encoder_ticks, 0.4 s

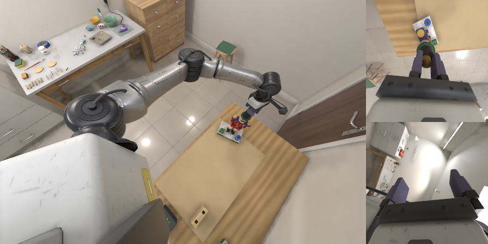R joints 139 6 9 102 143 -54 102, -157 -241 1080, -85 49 -20, -41 -35 84, 94. L joints 72 34 -79 75 -97 78 -44, 628 199 345, 3 -21 -98, -99 -13 0, 21. Torso joints 579. Base. Head 69 67. Camera 181 54 904, 14 36 -92, 93 -36 0
3629,2121,2148,3213,3680,1436,3209,94,2865,2435,1150,2897,949,2933,1547,21,579,0,0,2048,2829,2810

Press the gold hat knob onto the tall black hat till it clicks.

3628,2121,2148,3213,3680,1436,3209,94,2861,2433,1149,2894,948,2929,1545,39,579,0,0,2048,2828,2810
